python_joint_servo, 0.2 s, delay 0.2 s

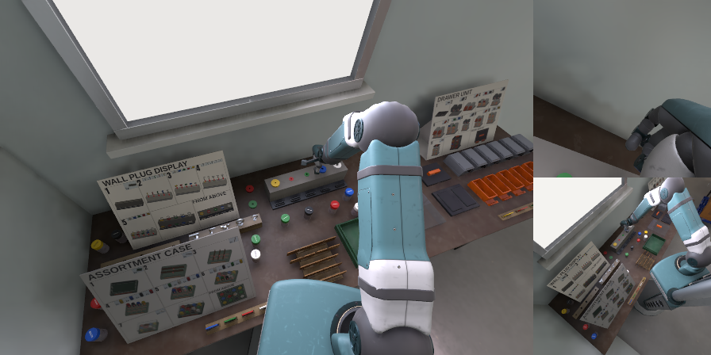R joints -10 54 97 -8 0, 664 124 119, 1 0 -100, 98 18 0, 29, tips 16 16 107, 16 77 107, 6 44 74. Torso joints 768. Base. Camera 11 189 910, 56 12 -82, 21 -98 0
arm.servo_j([-0.178, 0.948, 1.690, -0.147, -0.003])
arm.gripper.move(0.029)
arm.move_thumb(0.016, 0.016, 0.107)
arm.move_index(0.016, 0.077, 0.107)
arm.move_middle(0.006, 0.044, 0.074)
torso.move(0.768)
base.move(0.000, 0.000, 0.000)

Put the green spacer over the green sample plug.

arm.servo_j([-0.339, 0.900, 1.790, -0.196, 0.005])
arm.move_index(0.016, 0.078, 0.107)
